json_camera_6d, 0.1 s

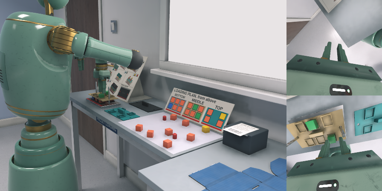R -232 -27 1508, -1 97 25, 57 21 -80, 31. L -431 -187 1858, 1 97 25, -27 25 -93, 20. Base. Camera 441, 0 -97 -25
{"right": {"position": [-0.232, -0.027, 1.508], "rotation": [0.823, -0.133, 0.552, 0.567, 0.210, -0.796], "gripper": 0.031}, "left": {"position": [-0.431, -0.187, 1.858], "rotation": [0.963, 0.062, -0.263, -0.270, 0.245, -0.931], "gripper": 0.020}, "base": [0.000, 0.000, 0.000]}

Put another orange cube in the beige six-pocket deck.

{"right": {"position": [-0.210, -0.029, 1.470], "rotation": [0.821, -0.133, 0.555, 0.571, 0.209, -0.794], "gripper": 0.037}, "left": {"position": [-0.431, -0.187, 1.858], "rotation": [0.963, 0.063, -0.262, -0.269, 0.246, -0.931], "gripper": 0.020}, "base": [0.000, 0.000, 0.000]}
